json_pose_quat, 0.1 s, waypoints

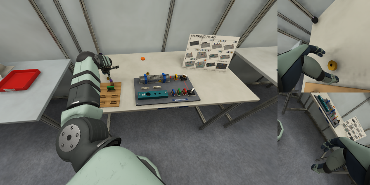R 322 -484 183, 0 0 -100, 57 82 0, 51, tips 12 8 104, 20 71 105, 5 71 105, -8 34 56. L 449 696 42, 0 0 -100, -26 -97 0, 72, tips 12 3 104, 20 -81 105, 5 -82 105, -8 -34 55. Base. Head 40 52. Camera 112 49 653, 47 40 -79, 64 -76 0
{"right": {"position": [0.322, -0.484, 0.183], "rotation": [0.001, 0.301, 0.953, 0.000], "gripper": 0.051, "thumb": [0.012, 0.008, 0.104], "index": [0.020, 0.071, 0.105], "middle": [0.005, 0.071, 0.105], "ring": [-0.008, 0.034, 0.056]}, "left": {"position": [0.449, 0.696, 0.042], "rotation": [0.001, 0.992, -0.130, 0.001], "gripper": 0.072, "thumb": [0.012, 0.003, 0.104], "index": [0.020, -0.081, 0.105], "middle": [0.005, -0.082, 0.105], "ring": [-0.008, -0.034, 0.055]}, "base": [0.000, 0.000, 0.000], "head": [0.700, 0.901]}

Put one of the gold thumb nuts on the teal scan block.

{"right": {"gripper": 0.050, "thumb": [0.012, 0.007, 0.105]}, "left": {"position": [0.447, 0.698, 0.022], "gripper": 0.055, "thumb": [0.012, -0.007, 0.104], "index": [0.020, -0.072, 0.105], "middle": [0.005, -0.073, 0.105], "ring": [-0.008, -0.034, 0.056]}, "head": [0.695, 0.900]}
